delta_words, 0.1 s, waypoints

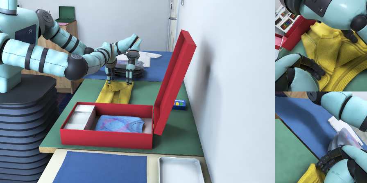R -131 493 1223, 0 100 0, 7 0 100, 38, tips 13 14 104, 18 65 105, 3 64 105. L -31 493 1215, 0 100 0, 7 0 100, 38, tips 12 -14 104, 18 -65 105, 4 -64 105. Base. Camera 512, 1 41 91, 100 -2 0

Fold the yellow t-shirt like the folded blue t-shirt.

R down 5 tipaway 0 close 1t500500500i500500500m500500500 L down 5 tipaway 0t500500500i500500500m500500500 B500500500
